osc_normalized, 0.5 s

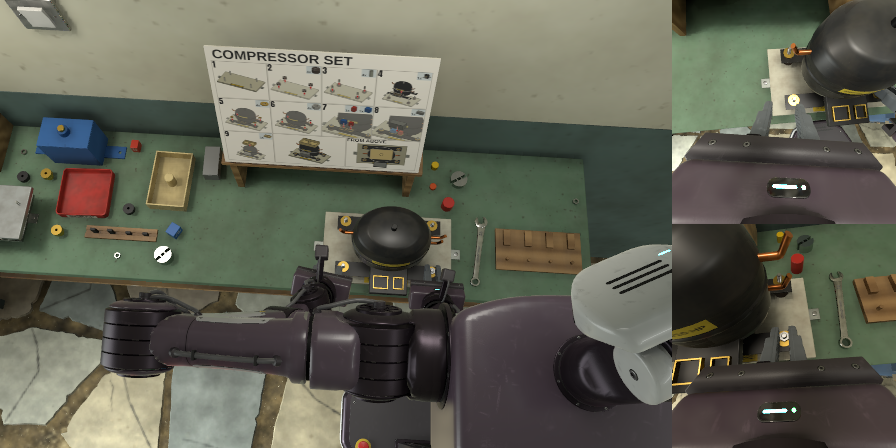R 318 76 58, 74 -3 -68, -3 -100 1, 12. L 291 306 129, 56 -10 -82, -17 -98 1, 32. Base. Camera -15 275 1339, 32 2 -95, 5 -100 0

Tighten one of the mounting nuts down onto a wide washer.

[0.000, 0.002, -0.001, 0.010, -0.007, -0.147, 0.82, 0.000, 0.000, 0.000, 0.000, 0.000, 0.000, 0.41, 0.000, 0.000, 0.000]
